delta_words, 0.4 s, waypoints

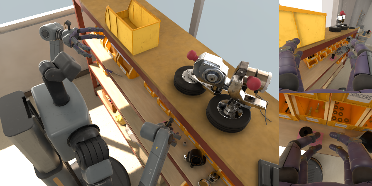R 182 1053 605, 50 78 39, 68 -7 -73, 26, tips 22 -23 176, 22 21 175, -22 21 175, -22 -21 175. L -233 675 937, 96 7 -25, -25 -3 -97, 151, tips 22 88 176, 22 -88 176, -22 -88 176, -22 88 176. Camera 1143, 0 76 66, 100 0 0

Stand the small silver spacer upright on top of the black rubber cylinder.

R right 65 down 9 near 17 tipaway 9 cw 17 tipright 8 open 5t500498501i500504501m500504501r500496501 L right 0 tipaway 0
